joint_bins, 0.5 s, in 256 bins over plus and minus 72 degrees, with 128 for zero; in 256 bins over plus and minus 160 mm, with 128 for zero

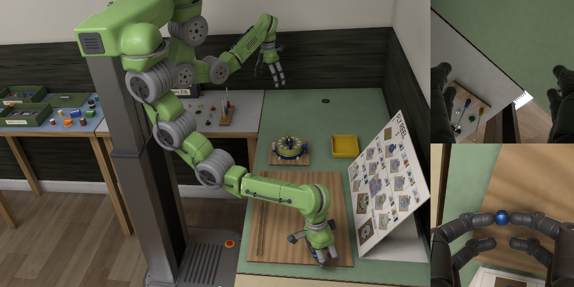R joints 20 17 20 60 151 110 8, 570 -342 9, 13 7 -99, -45 89 0, 16, tips 18 -16 131, 18 16 130, -18 16 131, -18 -16 131. L joints 49 -26 87 54 115 154 -160, 333 485 179, 0 0 -100, 70 -71 0, 126, tips 18 74 147, 18 -74 147, -18 -74 147, -18 74 147. Torso joints 750. Base. Camera 538 -1178 1041, -24 78 -58, 97 21 -12

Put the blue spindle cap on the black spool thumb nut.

128 128 128 128 128 128 128 33 128 127 128 128 129 128 128 122 128 128 134 128 128 128 128 128 128 128 128 255 128 128 128 128 128 128 128 128 128 128 128 128 128 128 128 128
